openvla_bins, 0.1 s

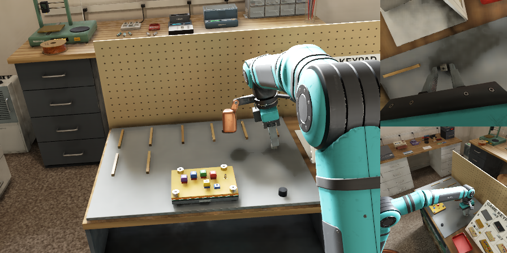R 255 38 1199, 26 85 46, -5 49 -87, 29. Base. Camera 1412, -6 -87 -49

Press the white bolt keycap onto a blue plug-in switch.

127 129 129 128 128 128 67 128 128 128
